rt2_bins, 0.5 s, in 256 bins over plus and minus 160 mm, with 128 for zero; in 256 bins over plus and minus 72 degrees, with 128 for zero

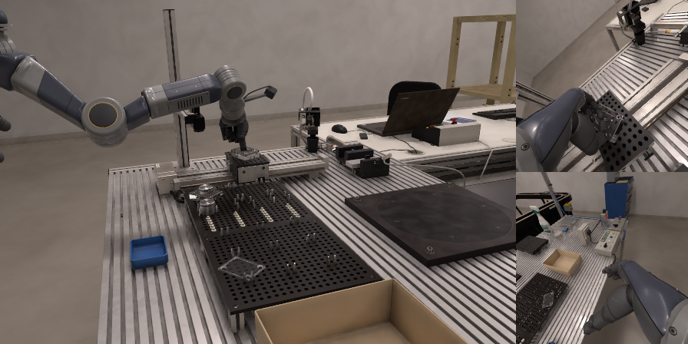R 553 -74 311, 32 55 -77, 76 -64 -14, 96, tips 15 -12 123, 21 106 124, 4 106 125, -13 107 122, -28 104 102. L 478 639 96, 7 5 -100, 56 -83 0, 0, tips 18 -37 107, 19 -54 108, 7 -44 68, -10 -41 61, -22 -40 54. Camera 1071 -367 430, -45 83 -32, 88 47 -3

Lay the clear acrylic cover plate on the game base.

0 128 128 128 128 128 128 0 128 128 128 128 128 128 128 128 128 128 128 128 128 128 128 128 128 128 128 128 128 246 128 132 128 127 122 128 128 128 132 128 129 130 128 128 130
